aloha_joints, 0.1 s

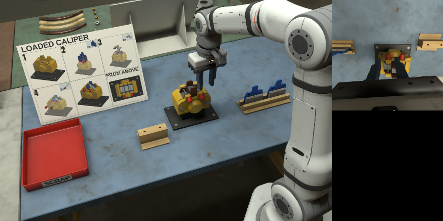R joints 37 8 108 0 64 3, 413 -270 1010, 0 0 -100, 64 77 0, 32. Torso joints 405. Base. Camera 162 482 1661, 34 -63 -70, -90 -44 -4
[0.653, 0.148, 1.886, 0.003, 1.111, 0.045, 0.29, 0.405, 0.000, 0.000, 0.000]

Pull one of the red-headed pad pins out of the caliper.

[0.656, 0.181, 1.876, 0.003, 1.089, 0.135, 0.24, 0.405, 0.000, 0.000, 0.000]
